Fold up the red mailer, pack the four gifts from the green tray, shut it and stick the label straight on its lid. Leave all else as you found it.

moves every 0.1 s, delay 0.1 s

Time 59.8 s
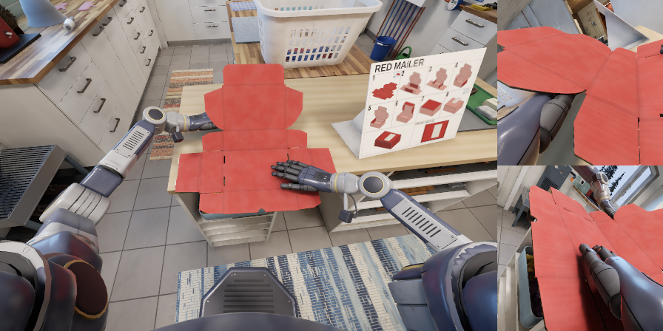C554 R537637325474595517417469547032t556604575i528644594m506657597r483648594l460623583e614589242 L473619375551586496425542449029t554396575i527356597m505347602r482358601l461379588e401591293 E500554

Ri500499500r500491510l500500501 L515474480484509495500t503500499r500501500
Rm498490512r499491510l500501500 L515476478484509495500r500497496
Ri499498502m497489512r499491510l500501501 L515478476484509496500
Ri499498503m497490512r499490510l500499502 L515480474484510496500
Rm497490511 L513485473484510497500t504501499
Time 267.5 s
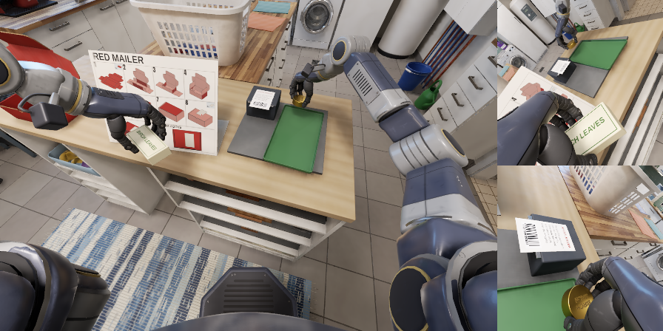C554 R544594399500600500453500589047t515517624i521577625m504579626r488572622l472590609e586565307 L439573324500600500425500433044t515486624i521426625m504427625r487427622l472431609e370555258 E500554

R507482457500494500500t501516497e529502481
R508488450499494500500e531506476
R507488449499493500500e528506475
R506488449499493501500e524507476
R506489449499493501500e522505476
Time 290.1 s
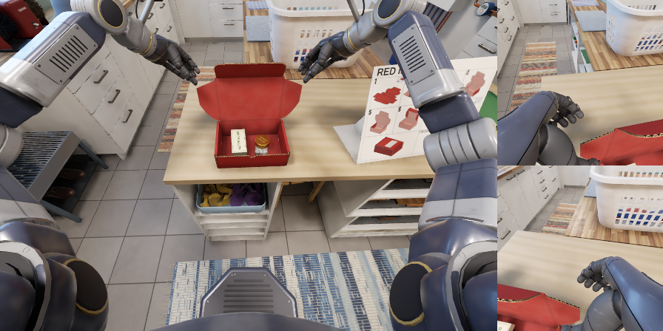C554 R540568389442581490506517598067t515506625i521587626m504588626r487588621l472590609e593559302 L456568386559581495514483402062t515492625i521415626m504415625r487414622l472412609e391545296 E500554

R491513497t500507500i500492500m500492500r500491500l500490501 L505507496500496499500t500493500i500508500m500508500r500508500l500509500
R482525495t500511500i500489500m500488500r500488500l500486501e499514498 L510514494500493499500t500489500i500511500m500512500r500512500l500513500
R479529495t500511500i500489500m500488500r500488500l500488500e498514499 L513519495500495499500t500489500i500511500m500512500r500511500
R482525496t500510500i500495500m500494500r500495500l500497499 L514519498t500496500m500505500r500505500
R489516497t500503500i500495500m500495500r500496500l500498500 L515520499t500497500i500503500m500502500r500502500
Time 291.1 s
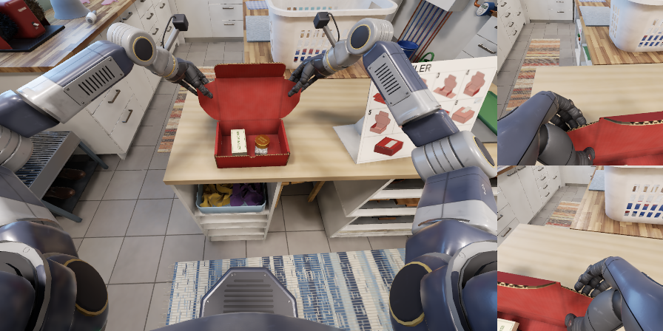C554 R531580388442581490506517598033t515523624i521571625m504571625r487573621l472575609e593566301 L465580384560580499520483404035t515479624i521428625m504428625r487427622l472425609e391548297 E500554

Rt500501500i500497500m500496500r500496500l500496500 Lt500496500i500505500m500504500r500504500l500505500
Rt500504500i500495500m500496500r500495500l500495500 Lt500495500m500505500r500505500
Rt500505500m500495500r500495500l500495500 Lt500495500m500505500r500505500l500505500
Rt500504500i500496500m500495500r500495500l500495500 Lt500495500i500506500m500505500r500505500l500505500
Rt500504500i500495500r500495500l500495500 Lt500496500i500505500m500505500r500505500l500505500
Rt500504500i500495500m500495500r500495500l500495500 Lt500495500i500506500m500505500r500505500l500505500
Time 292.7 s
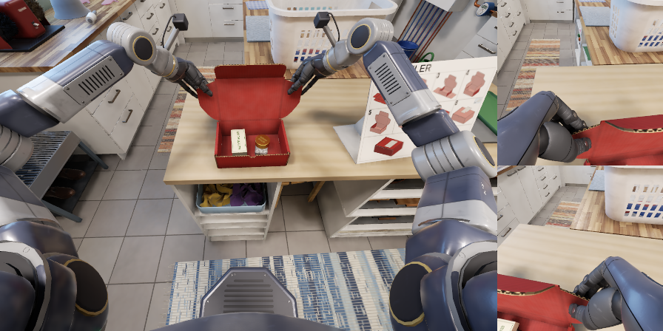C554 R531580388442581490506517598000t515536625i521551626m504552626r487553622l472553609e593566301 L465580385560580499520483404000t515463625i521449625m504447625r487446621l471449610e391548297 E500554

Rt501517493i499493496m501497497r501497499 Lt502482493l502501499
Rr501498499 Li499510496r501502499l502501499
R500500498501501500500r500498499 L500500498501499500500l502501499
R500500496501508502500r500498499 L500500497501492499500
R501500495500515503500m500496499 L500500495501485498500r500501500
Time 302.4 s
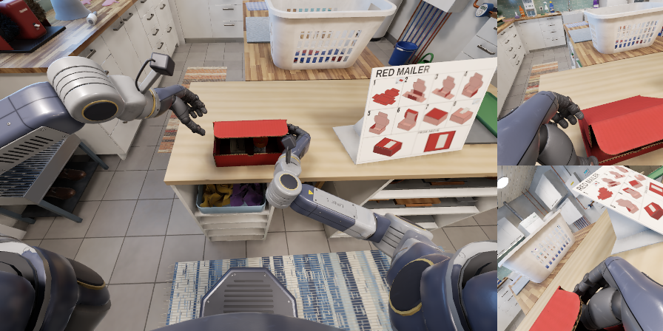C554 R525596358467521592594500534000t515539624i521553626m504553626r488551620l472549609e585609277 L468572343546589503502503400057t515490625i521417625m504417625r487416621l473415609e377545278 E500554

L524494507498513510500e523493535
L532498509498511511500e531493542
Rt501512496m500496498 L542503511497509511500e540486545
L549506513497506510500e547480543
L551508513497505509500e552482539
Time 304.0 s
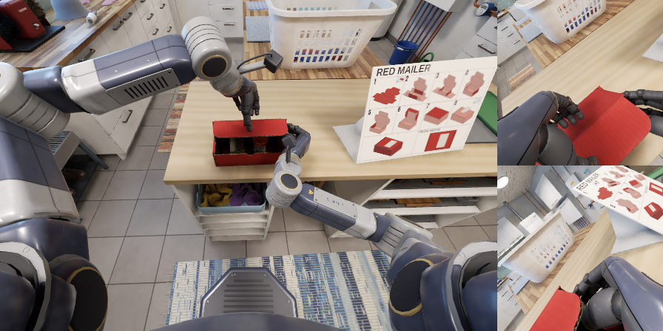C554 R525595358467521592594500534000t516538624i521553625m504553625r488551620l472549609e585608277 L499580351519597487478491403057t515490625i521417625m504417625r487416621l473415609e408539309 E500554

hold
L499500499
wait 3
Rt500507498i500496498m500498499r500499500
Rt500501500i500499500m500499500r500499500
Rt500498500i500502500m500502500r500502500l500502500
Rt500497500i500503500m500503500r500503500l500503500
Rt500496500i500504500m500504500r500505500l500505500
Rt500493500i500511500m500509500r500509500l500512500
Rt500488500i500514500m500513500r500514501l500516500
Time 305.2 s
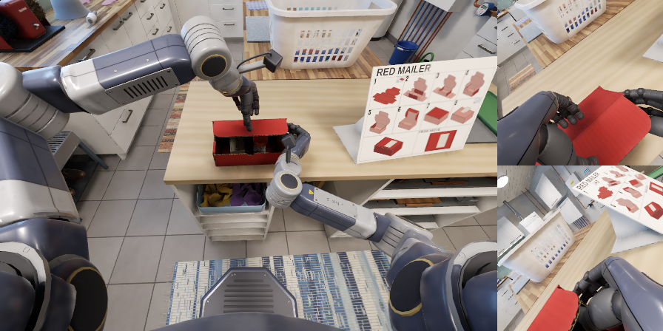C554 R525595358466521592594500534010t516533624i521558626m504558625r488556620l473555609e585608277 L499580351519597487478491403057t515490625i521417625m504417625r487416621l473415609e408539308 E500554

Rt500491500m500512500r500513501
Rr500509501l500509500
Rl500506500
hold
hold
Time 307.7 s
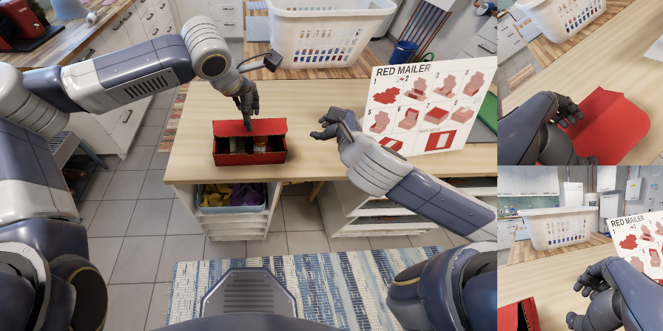C554 R545581345465574557562473574031t515524624i521570626m504570625r488570622l473572609e616573267 L499580352519597487478491403057t515490625i521417625m504417625r487416621l473415609e408539309 E500554

R500490506491491487500e502464513
R499489506491491487500e502465512
R499489506491490486500e499467512
R499490506491490486500e497470512
R497493508493489488500e496478509 Le500500500
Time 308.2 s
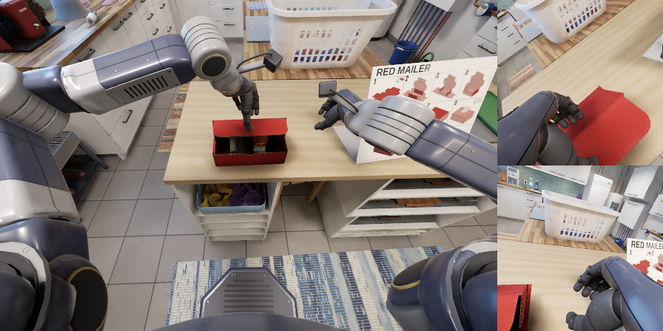C554 R545575348479591536538474589031t515524624i521570626m504570625r488570622l473572609e616554274 L499580352519597487478491403057t515489625i521417625m504417625r487416621l473415609e408539308 E500554

R493496512496486492500e498489505
R493499511498487496500
R496501505
R499501500
hold
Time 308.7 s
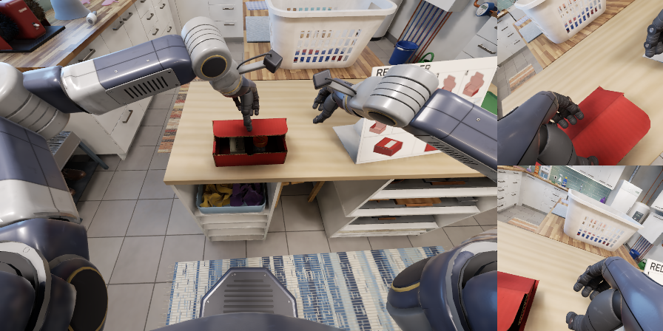C554 R543575352480593530523475594031t515524624i521570626m504570625r488570622l473572609e616552275 L499580352519597487478491403057t515490625i521417625m504417625r487416621l473415609e408539308 E500554

hold
R495501507499492497500
R491501514498484495500
R489500517497482495500
R489500517497482495500
R489500517498482495500e492495513 Le500500500
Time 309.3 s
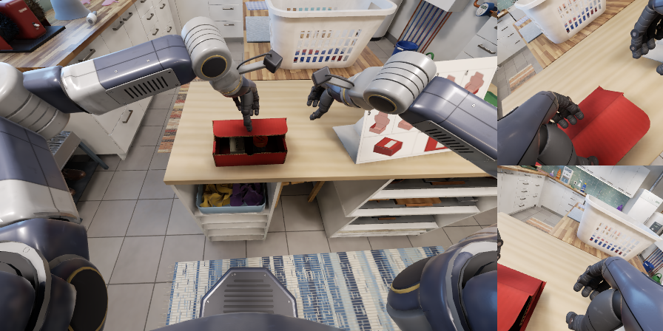C554 R540575358480596522501478598031t515524624i521570626m504570625r488570622l473572609e614552279 L499580352519597487478491403058t515490625i521417625m504417625r487416621l473415609e408539308 E500554

R489500516498482495500
R489500516498482495500
R489499516498482495500 Lt499499499
R489500516498482495500
R489500516498482494500
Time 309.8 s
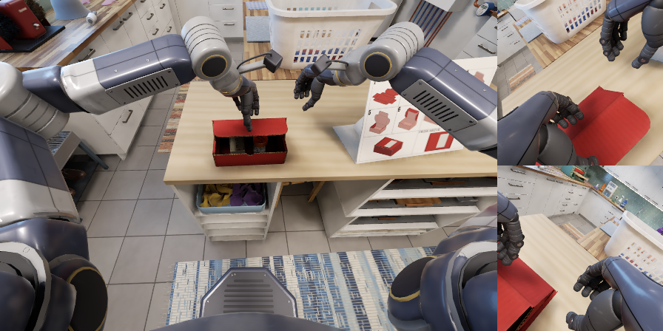C554 R534575367484598511466484593031t515524624i521570626m504570625r488570622l473572609e608551288 L499580351519597487478491403057t515489624i521417625m504417625r487416621l473415609e408538308 E500554

R489501516498482494500
R488501516498482495500
R485507517498482496500 Lt500500501
R481514518499482496500e473503525
R477521519500482496500
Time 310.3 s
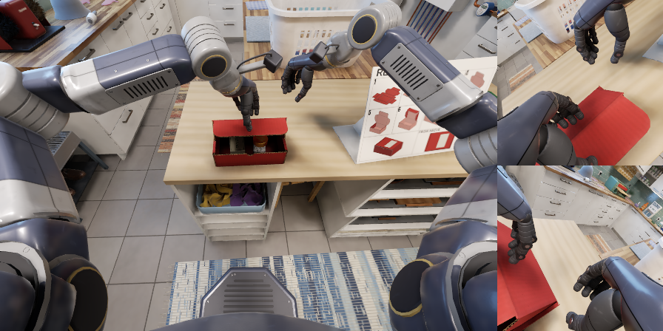C554 R528577376491600502436493576031t515524624i521570626m504570625r488570622l473572609e596553301 L499580351519597487478491403057t515489624i521417625m504417625r487416621l473415609e408538308 E500554

R474526519501482497500
R473528520501481497500
R474528520501481497500
R474528520501482497500
R474528519501482497500
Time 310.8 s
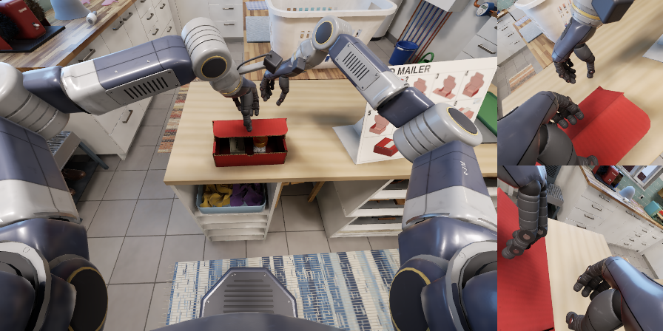C554 R513593389497600499412498547031t515524624i521570626m504570625r488570622l473572609e574558313 L499581351519597487478491403057t515489625i521417625m504417625r487416621l473415609e408539308 E500554

R474530514501484498500
R474534507501488498500
R477538497
R481536488 Lt500501499
R490523484501500500500e513515496
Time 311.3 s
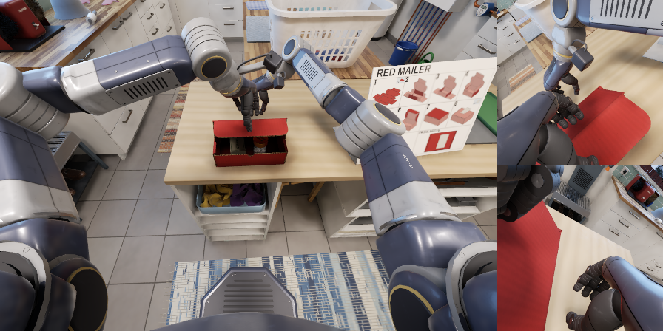C554 R500611391500600500405500530031t515524624i521570626m504570625r488570622l473572609e557564316 L499581351519597487478491403057t515489625i521417625m504417625r487416621l473415609e409538308 E500554

R498509483e518507497
R501502488
Lt500500501
hold
Rt501499500
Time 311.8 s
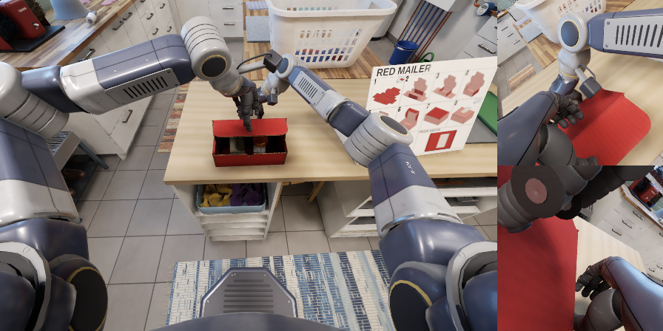C554 R499613387500600500405500530031t514524624i521570626m504570625r488570622l473572609e563566315 L499580351519597487478491403058t515490624i521417625m504417625r487416621l473415609e408538308 E500554

hold
L500501498501500500500t499504500i500496500m500495500r500496500l500495500
Rt502500500 L498505495506500499500t499507500i500494500m500493500r500494500l500496500
L496509491511500498500t499508499
L495512489513500498500t499507499l500498499e484502491
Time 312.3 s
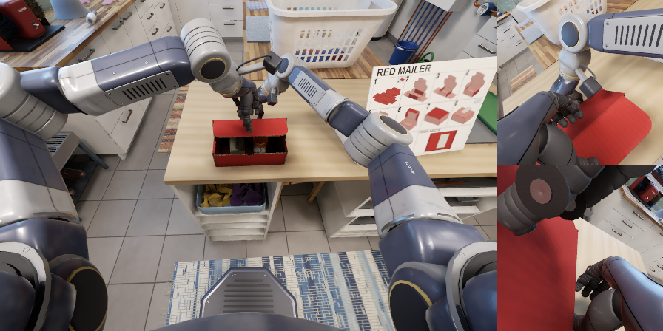C554 R499613387500600500405500530031t515524624i521570626m504570625r488570622l473572609e562566315 L498582350520598495478500402069t515495625i521412625m504411625r487411621l473411609e405539306 E500554

L496512490514501497500
L497512493515501497500
L499513496517500496500l499497499
L499513499518500496500t499499500
L499513501518500496500t500498500
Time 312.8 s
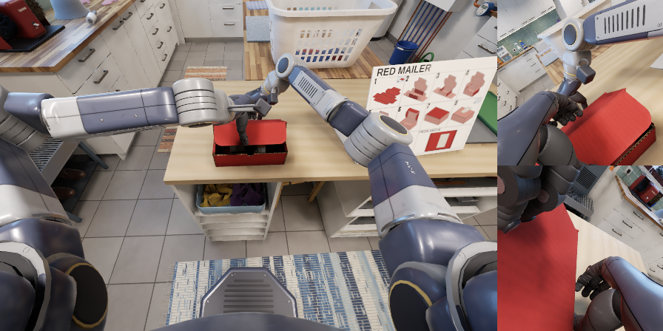C554 R499613387500600500405500530031t515524624i521570626m504570625r488570622l473572609e563566315 L497587348526595520478526406074t515500624i521411625m504410625r487410621l473411609e399545303 E500554

L499512504515500496500t500497501e496524498
L499512507511500497500t500496501e497518499
Re498499501 L499512509507500499500t500495501e499515499
L500512510504499499500t500493501e500515500
R501500499t502499500 L500511510e502508501
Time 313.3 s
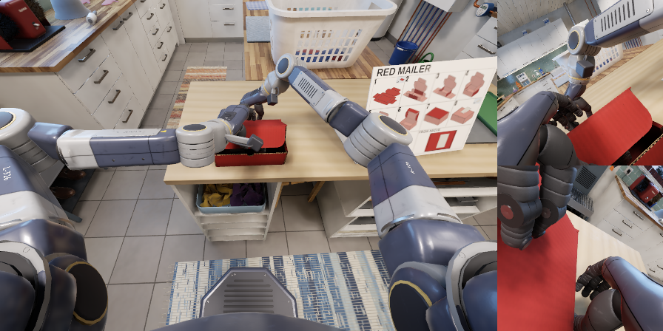C554 R499613387500600500405500530031t515524624i521570626m504570625r488570622l473572609e563566315 L497592352530587539480545413073t515499624i521411625m504410625r487410621l473411609e397555303 E500554

L500512507499500501500t500494500e501505501
L500513504497500502500t500494500e502500502
L501512501494500502500e503496503
Re498498501 L501509502489500503500t498497500e506485505
Re498498501 L501506504484499504500e509476506
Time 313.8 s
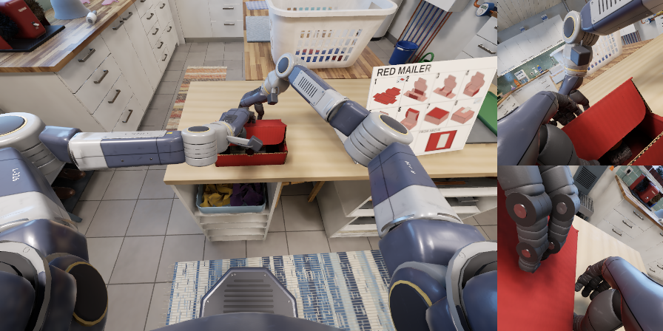C554 R499613387500600500405500530031t515524624i521570626m504570625r488570622l473572609e563566315 L497598354528591530479537409071t516495625i521409625m504409625r487410621l473410609e399553304 E500554

L501505505481499504500m500502500e512473507
L501505503481500504500
Rt501499501 L501506498483500504500i500502500m499504500
L502508493485500503500t499494500i500503500m499502500r500504500l500502500
L502508489490500502500t500490500i500505500
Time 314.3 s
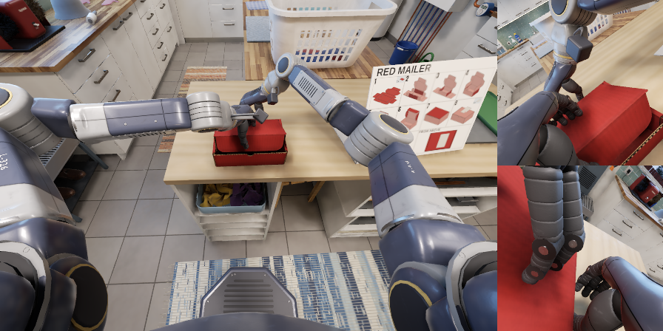C554 R499613387500600500405500530032t515523625i521570626m504570625r488570622l473572609e563566315 L497599354522598503478507403075t515498624i521411625m504405624r487410621l473411609e404544307 E500554

Rt501500500 L501507487494500501500t500489501m500505501
L501509487496500501500t500489500i500504500m501507500r500506500l499500499
L501512490496500501500t500492500i500504501m500508501r500506500l499500499e503501502
L501512494t500499500i500499501m500506501r500497500l499496499e502503502
Rt500500499 L500511497t500510500i500494500m500502501l500494498e500504501
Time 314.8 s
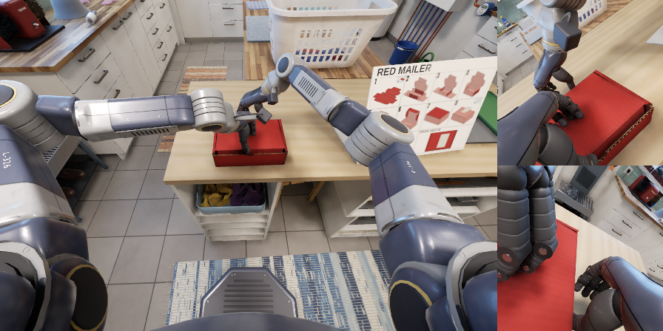C554 R499613387500600500405500530031t516523625i521570626m504570625r488570622l473572609e563566315 L497603349520598497478501402057t515485625i521417626m504409625r487415621l474418611e404544307 E500554

Rt499500499 L500508497e501503501
Ll499494498e500500500
hold
Lm499503501
R501497500t500503501i500495500m500496500r499496500l500496500 L500502498t500496500i500504500m499505501r500505500l499500499
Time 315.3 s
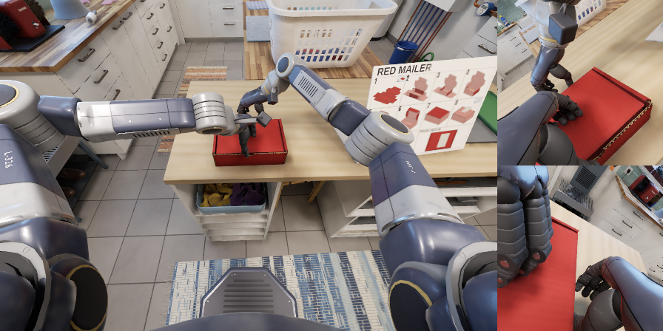C554 R499612387500600500405500530031t515524624i521570626m504570625r488570622l473572609e563565315 L497603350520598497478502402070t515495625i521410625m504409625r487410621l474413610e404544307 E500554

R502482504i500494500m500495500r499495500l500495500 L499485497499500500500t500489500i500512500m500513501r500513500l499509500
R503464507t500504501i500494500m500495500r500495500l500495500 L496468496501500500500t500489500i500512500m500512500
R504453503t500505500i500494500m500495500r500495500l500495500 L486467493508501499500t500490500i500512500m500512500r500512500e482482485
R506452495t500506500i500494500m500495500r500495500l500495500 L476479488514501498500t500490500i500511500m500512500r500510500l500506499
R512460485500502500500t500506500i500494500m500495500r500495500l500495500 L471486487517501498500t500491500i500505500m500505500r500505500l500507499
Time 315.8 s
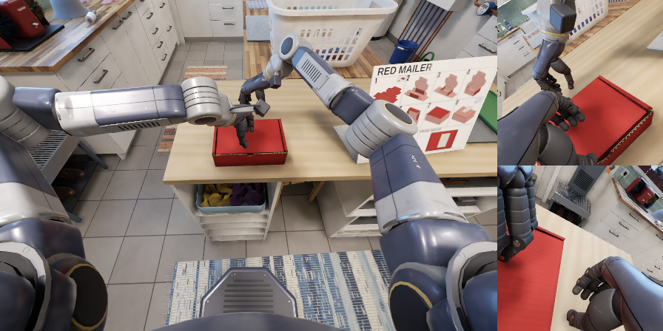C554 R501595389500600500405500530017t515530625i521561626m504562625r487562622l473564609e562556316 L491592347521597508477513403041t515482625i521426626m504425626r487427621l473423610e397539300 E500554

R519472476500504500500t500506500i500493500m500494500r500495500l500495500 L471488487518501498500t500497500i500505500m500506500r500504500l500503500
R527482469500506500500t500506500i500493500m500494500r500495500l500495500e547497486 L473487488518501498500t500496500l500503500e469508468
R531489463499507500500t500506500i499493500m500494500r500495500l500495500e551500480 L473488487518501499500t500497499i500504499m500504499e470511465
R533492460499507500500t500506499m500494499r500495500l500495500e549502476 L473488487518501499500t500498500i500501500m500501500e469518461
R532493459499507500500t500506499r500495500l500495500e545502473 L472488487518501498500t500499500e472523456
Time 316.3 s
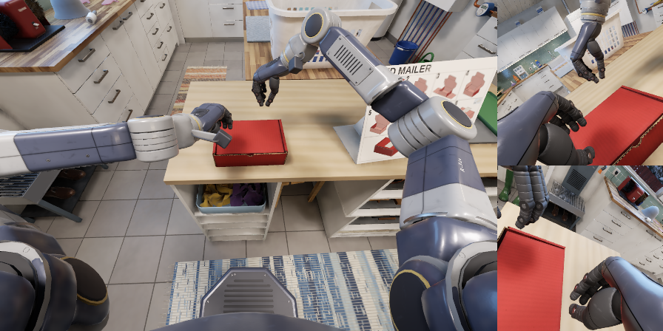C554 R514584372500600501408500540000t515539625i521552626m504553625r487555622l473557609e587555307 L476584342525588540477545414028t515475624i521432625m504432625r487430621l473429609e379545282 E500554

R531492459499507500500t500505498i500496498m500498499l500496500 L471488488518501498500
R531492460499508500500t501510496i500493497m501498499 L471489489518501498500
R532492460499508500500t502516494i499490496m501497499 L472489489518501498500
R532492460499507500500t502516494m501497499 L472489488518501498500
R532493460499507500500 L472488488518501499500
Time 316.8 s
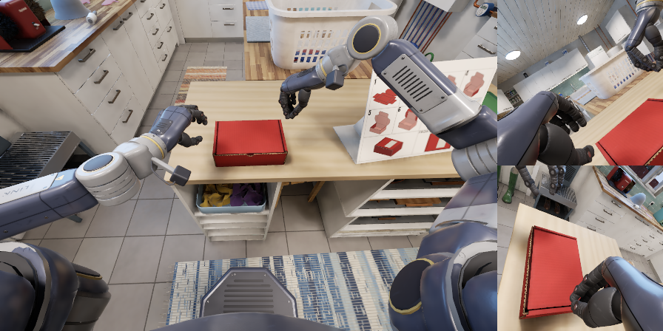C554 R531579351500600501415500553000t514544623i521551626m504551625r487551622l473553609e607557289 L460577338530569566478572435028t515475625i521432626m504431626r487430621l473429609e369565249 E500554

R532492460500507500500e527497460 L473489489516501499500
R532492461500507500500e526495456 L483494493510500499500
R532492461499508501500e522499455 L494499497504500500500
R532492461499508501500 L500502500
R529493464499507500500
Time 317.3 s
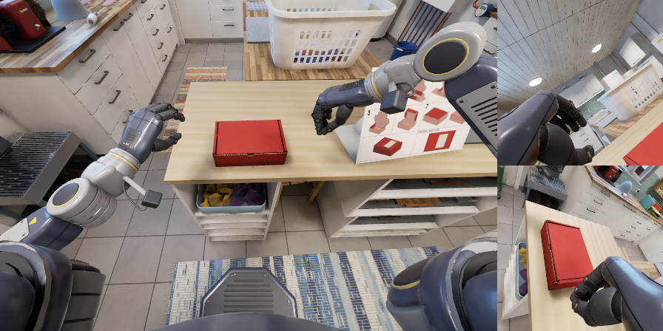C554 R548574330500600501424499565000t514544623i520551626m505551625r487551622l473553609e620558265 L453573336531557576478582447028t515475625i521432626m504431626r487430621l473429609e373577231 E500554

R518496477
R506499491
hold
hold
hold
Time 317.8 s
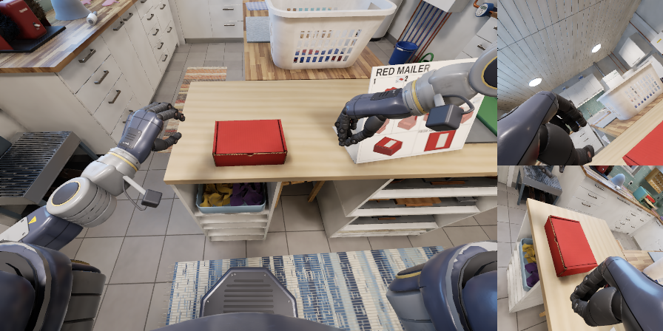C554 R553573324500600500426500567000t514544623i520551626m505551625r487551622l473553609e621559259 L453573336531557576478582447028t515475625i521432626m504431626r487430621l473429609e373577231 E500554

hold
R501500498
hold
L500501499
hold
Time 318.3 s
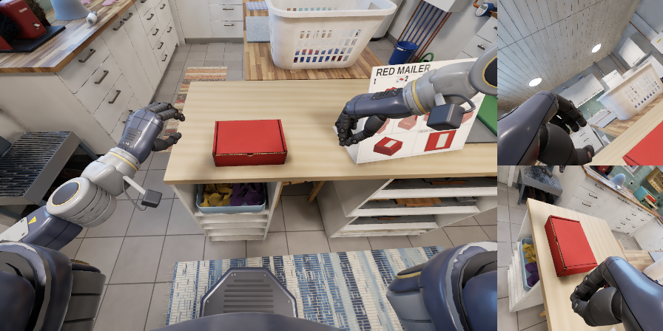C554 R553573324500600500426500567000t514544623i520551626m505551625r487551622l473553609e621559259 L453573336531557576478582447028t515475625i521432626m504431626r487430621l473429609e373577231 E500554

hold
R500500499 B500499500
B500496500
B500492500
B501488500
L502500499500500500500 B501484500
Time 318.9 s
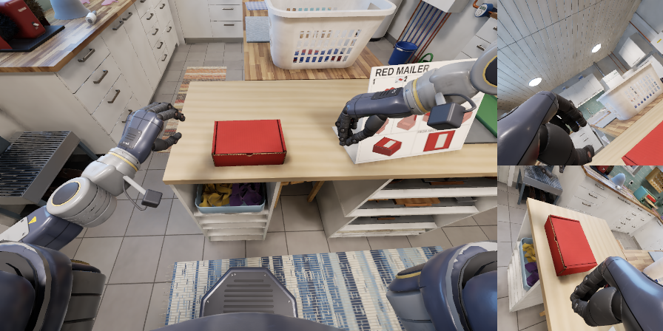C554 R553573324500600500426500567000t514544623i520551626m505551625r487551622l473553609e622559259 L453573336531557576478582447028t515475625i521432626m504431626r487430621l473429609e374577231 E500554

B501479500
B501475500
B501472500
B501468500
L501501498 B501464500
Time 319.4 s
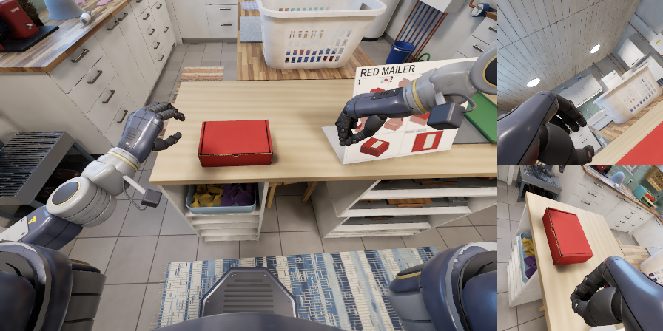C554 R553573324500600500426500567000t514544623i520551626m505551625r487551622l473553609e624559259 L453573336531557576478582447028t515475625i521432626m504431626r487430621l473429609e375577231 E500554

B501460500
B502457500
B502454501
B502450501
B502447500
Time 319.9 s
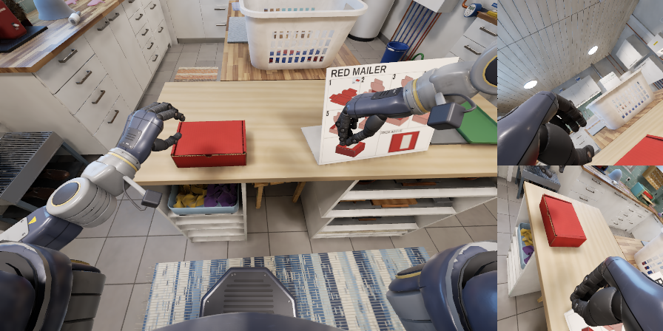C554 R553573324500600500426500567000t514544623i520551626m505551625r487551622l473553609e622559259 L453573336531557576478582447028t515475625i521432626m504431626r487430621l473429609e374577231 E500554

B502445500
B502442500
B502439500
R501501499 B503437500
B503435500
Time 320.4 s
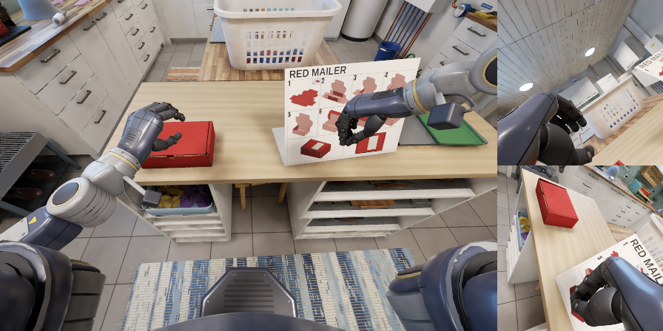C554 R553573324500600500426500567000t514544623i520551626m505551625r487551622l473553609e622559259 L453573336531557576478582447028t515475625i521432626m504431626r487430621l473429609e373577231 E500554

B503433500
B502431500
B503430500
B503429501
B503428501
